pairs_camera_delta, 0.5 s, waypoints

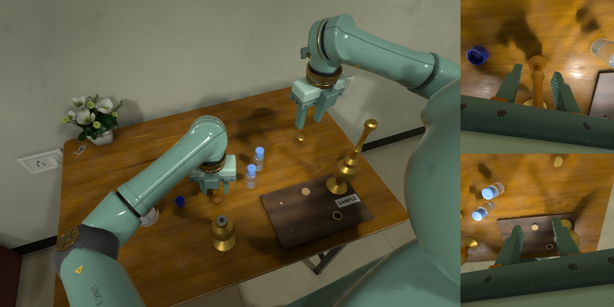R 193 -83 661, 2 61 79, 90 -36 25, 44. L -40 94 710, 3 61 79, 100 -3 -1, 44. Camera 678, -2 -61 -79

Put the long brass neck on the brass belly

R: position x=+0 y=+0 z=+1 | L: position x=+0 y=+0 z=+0 rotation rx=-0.2 ry=-0.5 rz=-0.3 grip=-44
